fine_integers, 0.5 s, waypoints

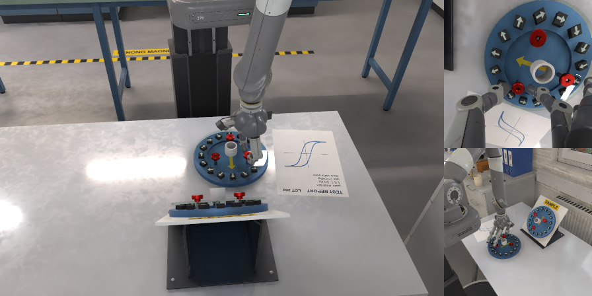R 379 68 797, 0 1 -100, -99 -12 0, 33, tips 0 -29 176, 30 124 157, 0 27 178, -30 124 157. Base. Camera 1176 -184 1600, -71 15 -69, 20 98 1
37899,6810,79685,-23462,20798,77,3254,0,-2898,17583,3034,12444,15685,0,2686,17818,-3034,12421,15697,0,0,0

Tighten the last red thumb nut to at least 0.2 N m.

37832,6862,79752,-23385,20889,66,1794,0,-2014,17432,3034,12190,15889,0,1472,17524,-3034,12224,15893,-25,0,3
